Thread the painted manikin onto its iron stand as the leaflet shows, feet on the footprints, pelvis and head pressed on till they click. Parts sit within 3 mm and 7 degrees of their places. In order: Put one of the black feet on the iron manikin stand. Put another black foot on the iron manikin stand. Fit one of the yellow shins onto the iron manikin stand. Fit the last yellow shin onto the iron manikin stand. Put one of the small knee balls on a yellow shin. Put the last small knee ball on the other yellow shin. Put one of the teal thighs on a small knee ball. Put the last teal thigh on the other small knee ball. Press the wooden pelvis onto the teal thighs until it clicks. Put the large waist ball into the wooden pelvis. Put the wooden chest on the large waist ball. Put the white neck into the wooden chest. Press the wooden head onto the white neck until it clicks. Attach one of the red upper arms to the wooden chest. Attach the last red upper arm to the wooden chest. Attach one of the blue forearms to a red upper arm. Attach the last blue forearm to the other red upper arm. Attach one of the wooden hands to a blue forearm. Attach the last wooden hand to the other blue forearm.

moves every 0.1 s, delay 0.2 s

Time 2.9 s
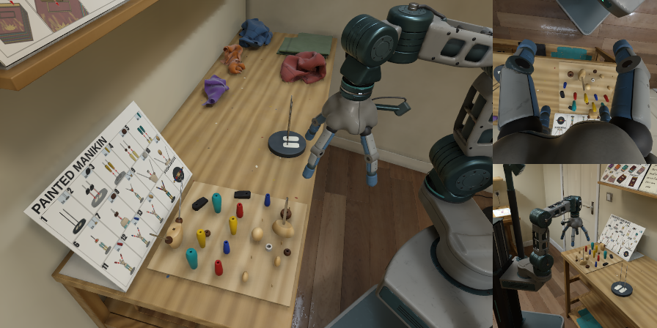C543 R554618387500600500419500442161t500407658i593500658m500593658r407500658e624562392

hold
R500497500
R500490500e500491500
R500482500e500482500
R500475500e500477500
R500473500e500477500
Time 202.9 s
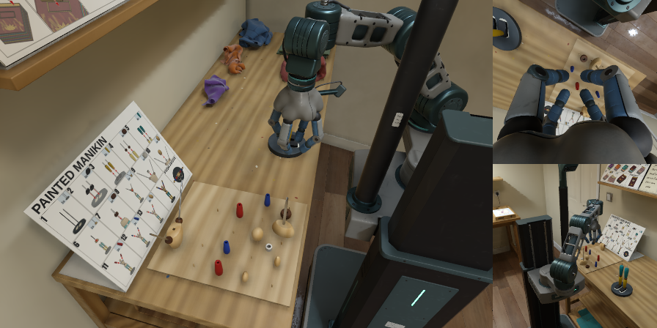C543 R530625401500600500448501415036t500473657i527500658m500527658r473500658e588569433

R494523467
R498533476
R500537487499500500500
R500537495
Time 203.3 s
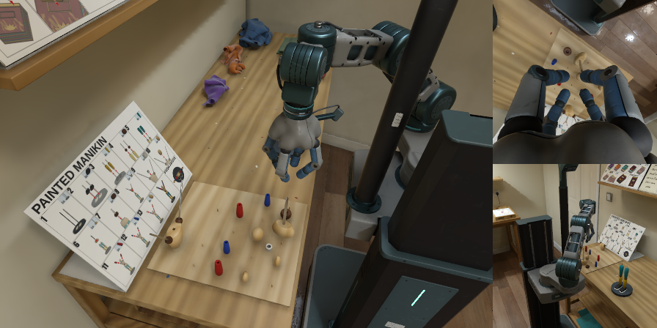C543 R528631386500600501454501411034t500473657i526500658m500526658r474500658e582575426

R500536498
R500535499
R500534500e495535498
R500534501
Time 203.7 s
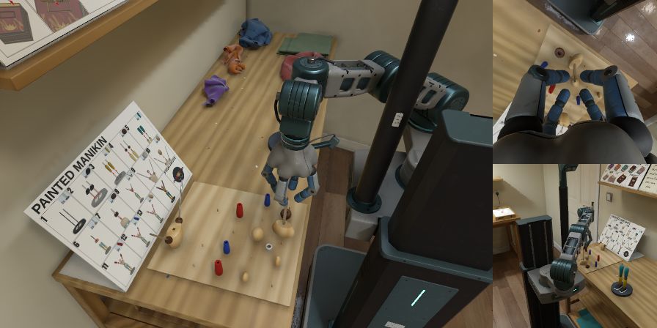C543 R528646383500600501454501411034t500473657i526500658m500526658r473500658e581590422

R499531502e494531500
R500525501e493526501
R500519501
R501516501
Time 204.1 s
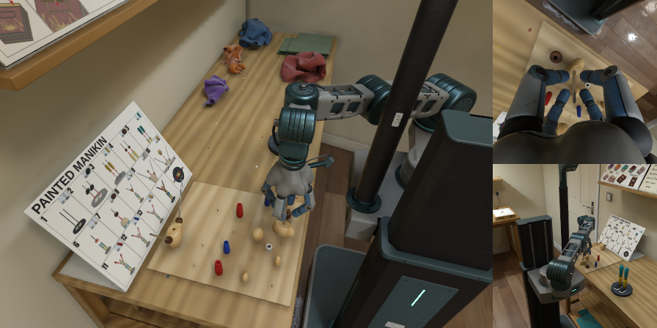C543 R527661383500600500454500411034t500473657i526500658m500526658r473500658e580604421

R501512500e495512501
R501513499
R499511500
R500508499
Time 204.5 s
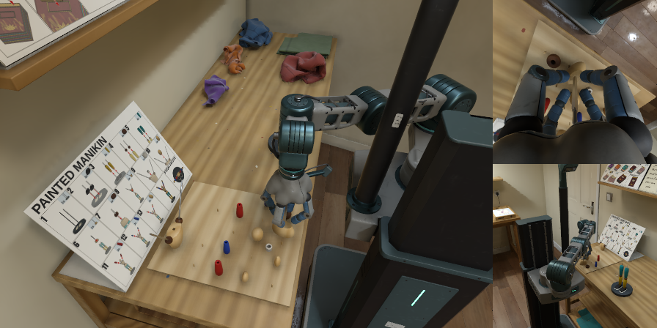C543 R528668383500600500454500411034t500473657i526500658m500526658r473500658e578612421

hold
hold
hold
R500500500
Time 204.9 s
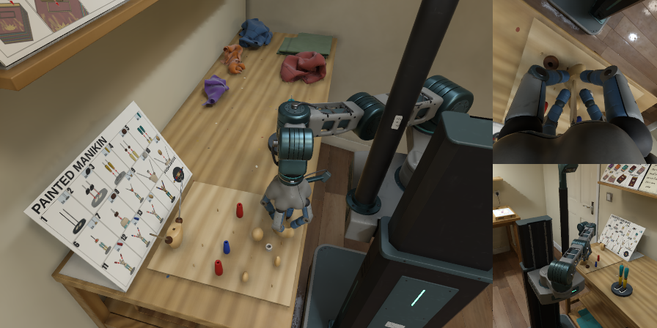C543 R527671383500600500454500411034t500473657i526500658m500526658r473500658e577615421

Rt500504500i496500500m500496500r504500500
R500501501t500503499i493500498m500493498r506500498
R500501502t500504500i495500500m500495500r505500500
Rt500504500i494500500m500495500r505500500
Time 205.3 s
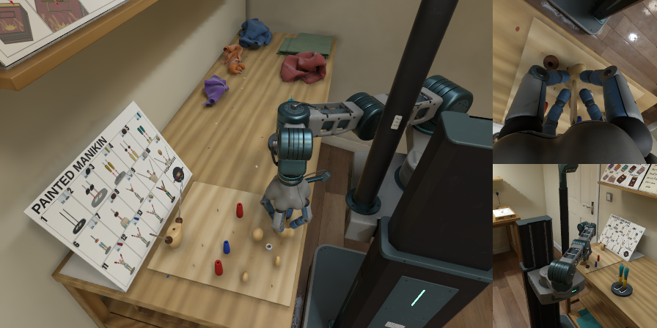C543 R527672383500600500454500411031t500475657i525500658m500525658r475500658e577615421

Rm500496501
Rt500504500i495500500m500495500r504500500
Rt500504500i495500500m500494500r505500500
Rt500504500i495500500m500494500r505500500
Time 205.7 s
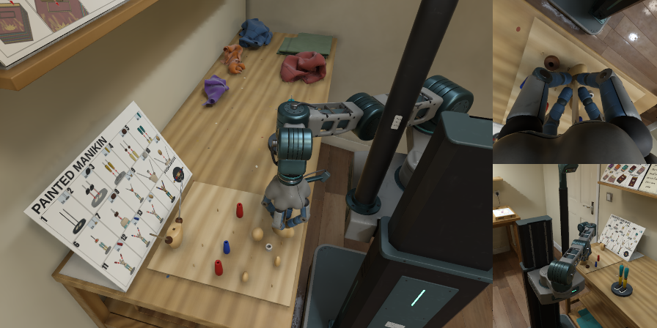C543 R527672383500600500454500411020t500480657i518500658m500519658r480500657e577616422

Rt500504500i495500500m500495500r505500500
Rt500504500i494500500m500494500r505500500
Rt500504500i494500500m500494500r505500500
Rt500504500i496500499m500494499r505500500
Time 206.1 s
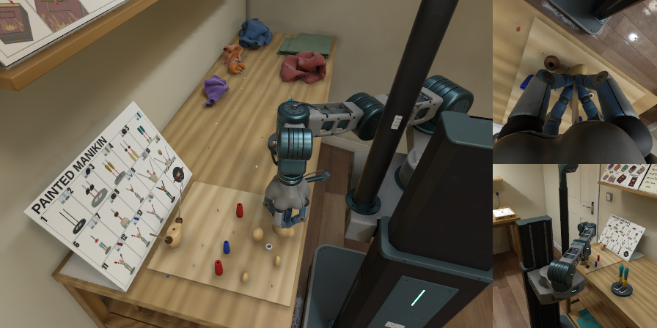C543 R527672383500600500454500411010t500484657i513500658m500513658r486500657e577616422

Rt500505500i500500499m500497499r506500500
Rt500505500m500499499r501500499
Rt500503498i491500496m500492496r507500496
Rt500507495i482500491m500483490r514500491
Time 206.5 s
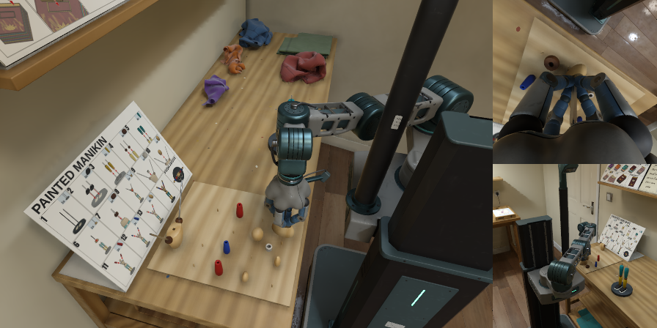C543 R527672383500600500454500411003t500488658i512500658m500510659r489500659e577616422

Rt500509494i480500490m500479488r518500490
Ri482500490m500481489
Rt500509495m500481489r517500490
Rr518500490
Ri482500489m500480488r518500489
Rt500510495i481501489r519501489
R501498501t500510494m500479487r519501488
R501496501i480501488r520501488
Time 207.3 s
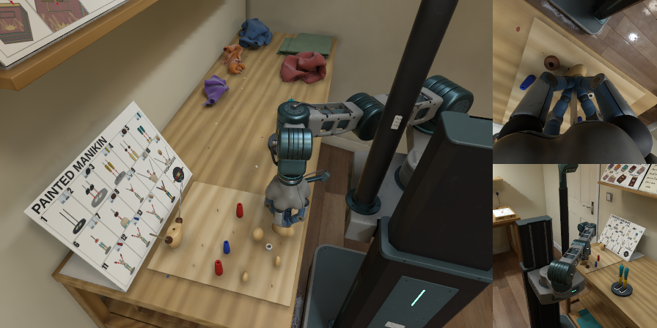C543 R527672383500600500454500411001t500489657i509500658m500509658r490500658e577616422

R501493500t500511494i480501488
R500491499i480501487m500478486r520501487
R500491500t500511494i479501487r521501487
R500491500i479501487m500477486r521501487
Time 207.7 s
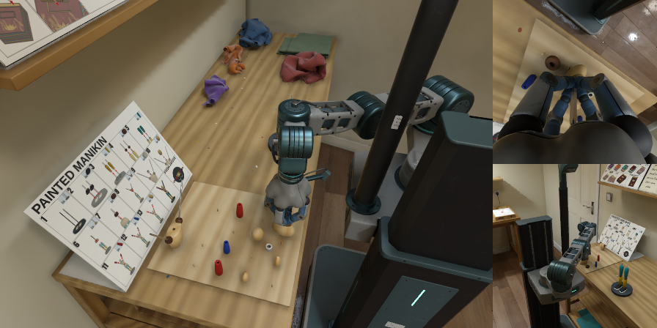C543 R528670383500600500454500411000t500489656i509500658m500509658r490500658e577614422

R500493500t500512492i477501485m500476484r523501485
R500495499i477501485r523501485
R500497500t500512493i477501486r523501485
Ri478501485r523501485
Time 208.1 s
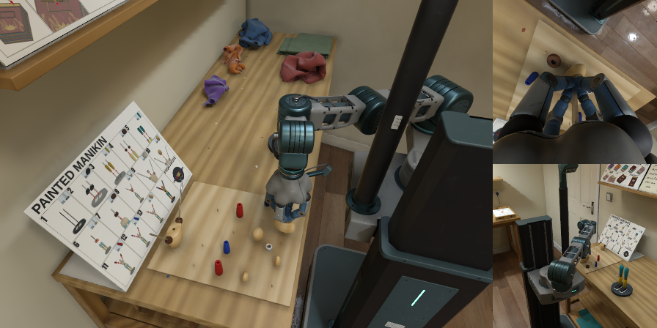C543 R528667383500600500454500411000t500489656i509500658m500509658r490500657e577611422

Ri477501485r523501485
Ri477501485r523501485
Ri478501486r523501485
R500497500
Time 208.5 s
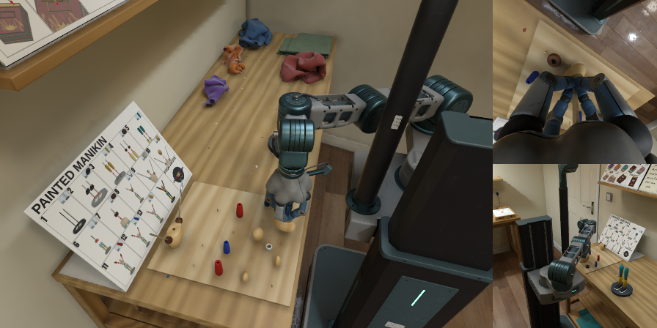C543 R527666383500600500454500411000t500489656i509500657m500509658r490500657e577610422

R500494501i478501486r523501485
R500489501i478501486r523501485
R500483501i478501486r523501485
R500477501i478501486m500476484r523501485
R501472501i478501486r523501485
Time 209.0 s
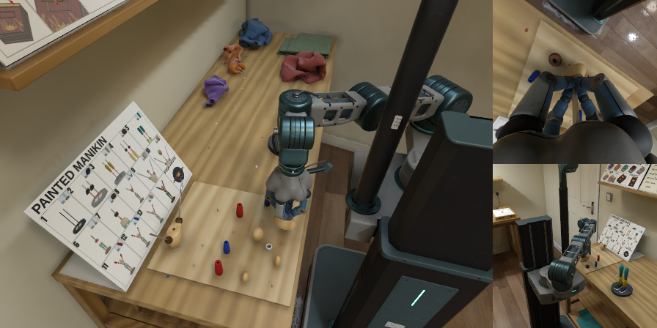C543 R527664383500600500454500411000t500489656i509500657m500509658r490500657e577608422

R501467501i478502486r523501485
R501463501i478502486r523502485
R501459502i478502486r523502485
R501456502i478502486r523502485
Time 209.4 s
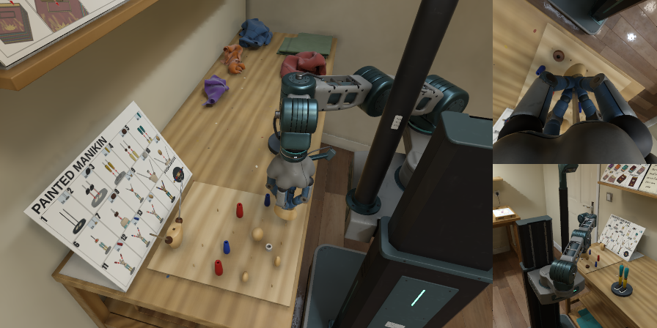C543 R528652384500600500454500411000t500489656i509500657m500509658r490500657e578596423

R500456505i478502486r523502485
R501458508i478502486r523502485
R503460516i478502486r523502485
R505463523i478502486r523502485
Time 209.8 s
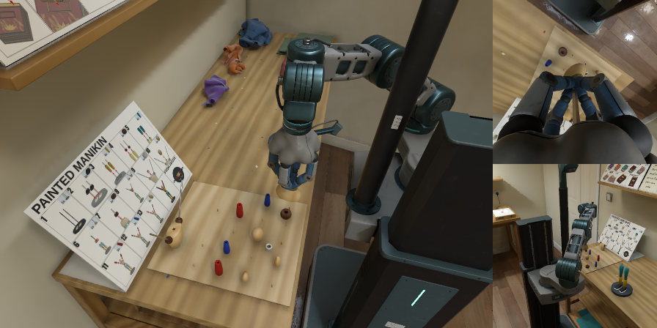C543 R528632386500600500454500411000t500489656i509500657m500508658r490500657e579574427

R504471527500505500500t500511494i478502486r523502485
R503479527500511500500i478502486r523502485
R503486528501514500500i478502486r523502485
R505491531501515500500i478502486r523502485
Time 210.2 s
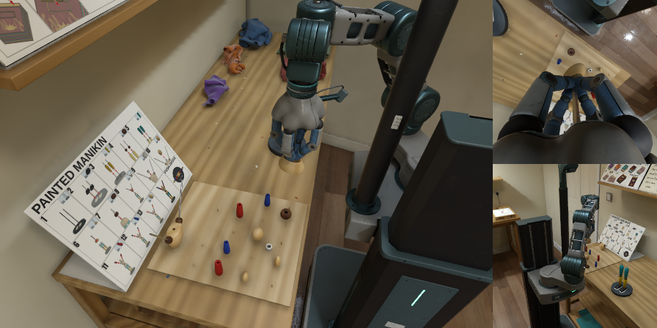C543 R529619394500600500452500412000t500489656i509500657m500508658r490500657e583563433

R505496535500516500500i478502486r523502485
R505498539500516500500i478502486r523502485
R505499540501515499500i478502486r524502484
R504499540501514499500i478502486r524502484
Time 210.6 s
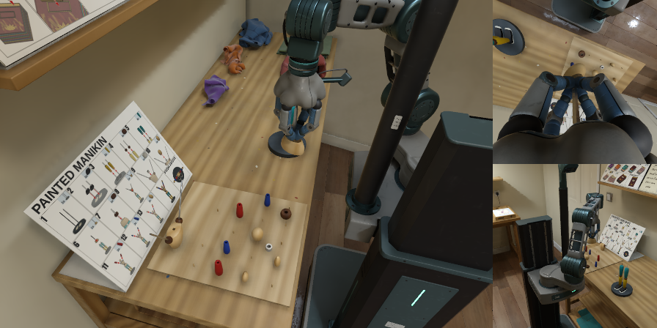C543 R531615407500600500434500425000t500489656i509500657m500508658r490500657e590559439

R504499540500514500500i478502486r523502485
R506499541500514500500i478502486r523502485
R506499541500514500500i478502486r523502485
R504499540501514500500i478502486r523502484
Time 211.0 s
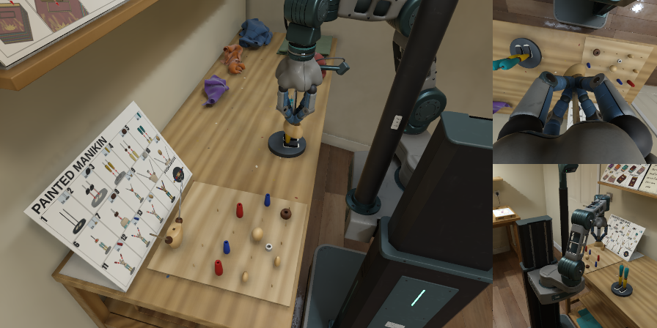C543 R532615426500600500418500443000t500489656i509500657m500508658r490500657e598559446

R504500540501514500500i478502486r523502484
R505500539500514500500i478502486r523502484
R505499540500515500500i478502486r523502485
R504498540501515500500i478502486m500475484r523502485
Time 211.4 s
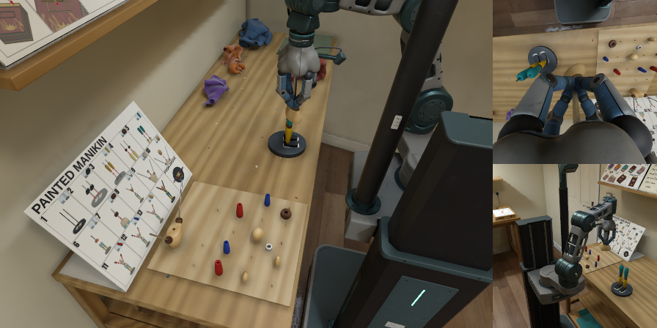C543 R534615441500600500409501459000t500489656i509500657m500508658r490500657e601559450

R505498540501514500500i478503486r523502485
R506498539500514500500i478503486r523503485
R505499537500513500500i478503486m500476484r523503485
R504499534501512500500i478503486r523503485
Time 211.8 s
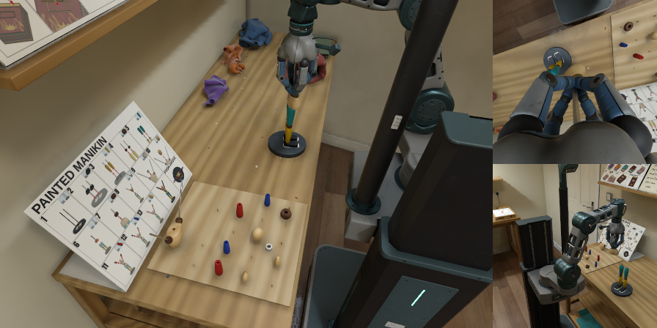C543 R536615458501600500402501479000t500489656i509500657m500508658r490500657e604559454

R504499528501511500500i478503486r523503485
R503500521501510500500i478503486r523503485
R501502516501507500500i478503486r523503485
R502505513500505500500i478503486r523503485
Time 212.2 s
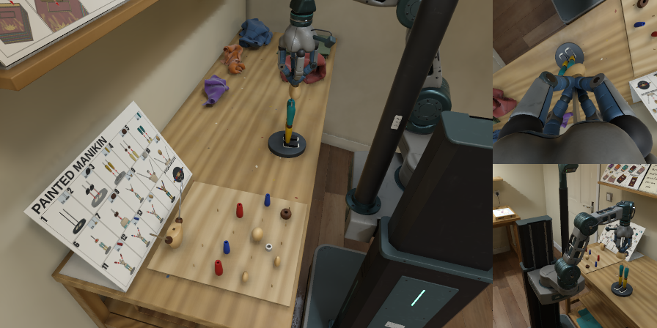C543 R538615474501600500400501499000t500489656i509500657m500508658r490500657e605559459

R501509511500503501500i478503486r523503485
R500512508i478503486r523503485
R500511504i478503486r523503485
R499508501i478503486r523503485
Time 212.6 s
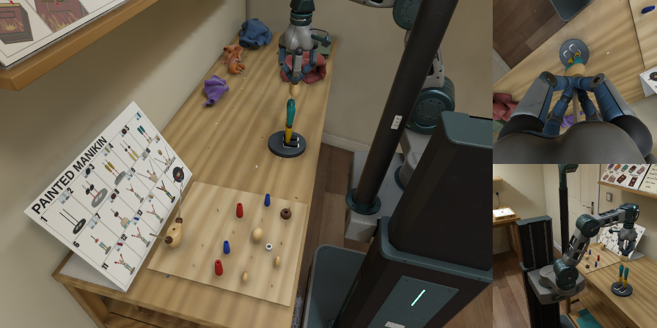C543 R538617479500600500400500506000t500489656i509500657m500508658r490500657e604561461

Ri478503486r523503485
Ri478503486r523503485
Ri478503486r523503485
Rt500510495i478503486r523503485
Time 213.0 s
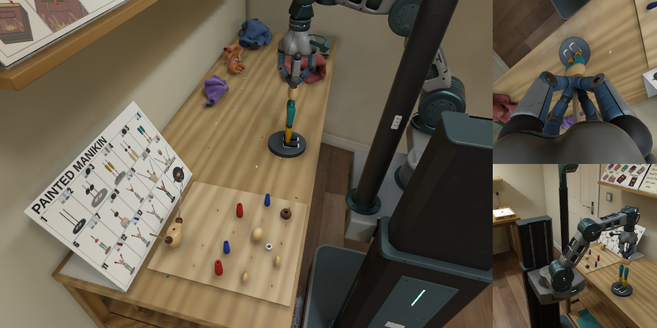C543 R538621480500600500400500506000t500489656i509500657m500508658r490500657e604565463

Ri478503486r523503485
R500501499i478503486m500475483r523503485
R501501499500500501500i478503486r523503485
R501501500500501502500i478503486r523503485
